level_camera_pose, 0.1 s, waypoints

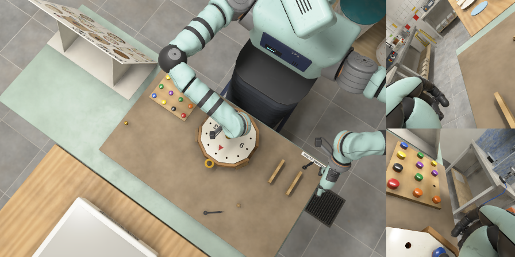R 111 1227 366, 0 100 0, -28 0 96, 16, tips 14 20 91, 14 61 91, 6 36 61. L 427 1148 107, 0 100 0, 27 0 96, 24, tips 14 -14 90, 13 -65 92, 5 -36 62. Base. Camera 1289, 1 97 24, 100 -1 0
R528807341500600500472500596016t500500500i500500500m500500500 L607787277500600500527500596024t500500500i500500500m500500500 B500500500

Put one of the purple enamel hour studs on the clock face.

R510805357500600500471500596015i500497500 L607787277500600500527500596026
